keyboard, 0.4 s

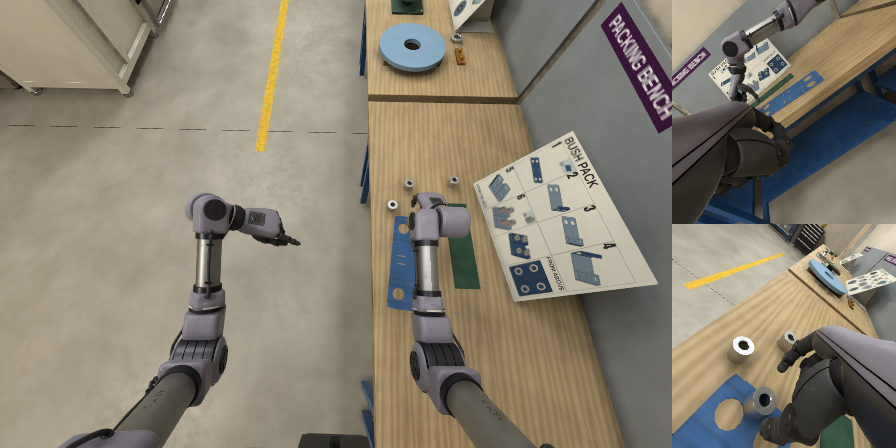R 265 766 333, 0 100 0, 3 0 100, 37, tips 15 11 125, 24 82 126, 5 44 74, -11 40 66, -27 38 60. L -169 714 230, 18 98 -1, -98 18 3, 0, tips 33 -78 95, 26 -106 124, 5 -40 64, -11 -37 58, -27 -36 54. Base. Head 2 69. Camera 831, 0 93 36, 100 0 0

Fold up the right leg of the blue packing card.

R> a1 f25 s1 x13 thumb 0 11 0 index -1 -11 0
